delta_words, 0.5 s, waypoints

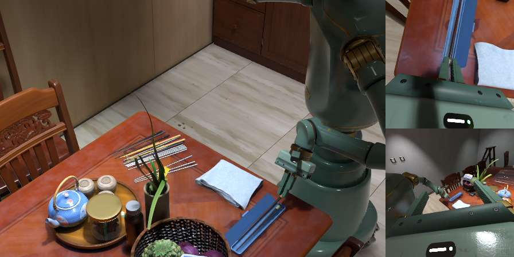R 161 806 1699, 14 7 -99, -98 -11 -14, 110. L 293 1248 1201, -36 82 -44, -76 2 65, 7. Camera 1317, 1 64 77, 100 -1 0

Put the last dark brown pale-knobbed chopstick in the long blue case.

R right 0 L right 2 down 16 near 8 tipaway 1 tipright 1 close 7
